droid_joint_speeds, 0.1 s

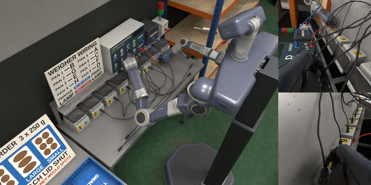R joints 55 46 -63 60 79 -56 -129, 619 -322 32, 71 -14 -69, -1 98 -21, 0, tips 19 37 105, 19 55 107, 7 43 66, -10 40 59, -21 40 54. L joints 23 55 -50 78 58 -60 -75, 646 50 219, 70 0 -71, 0 100 0, 0, tips 20 -37 104, 20 -53 106, 7 -44 65, -10 -41 58, -21 -41 53. Torso joints 589. Base. Camera -144 917 1236, 42 -53 -74, -79 -62 -1

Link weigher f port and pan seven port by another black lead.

[-0.05, 0.03, 0.03, -0.09, 0.04, 0.01, -0.04, 1.00, 0.000, 0.000, 0.000, 0.000, 0.000, 0.000, 0.000, 0.005, -0.014, 0.001, 0.010, -0.010, 0.000, 0.000, 0.000, -0.02, 0.02, 0.02, -0.06, 0.03, 0.01, -0.04, 1.00, -0.001, 0.010, 0.000, 0.000, 0.000, 0.000, 0.000, 0.004, 0.012, -0.010, -0.003, 0.008, 0.000, 0.000, 0.000, 0.000, 0.000, 0.000, 0.00]
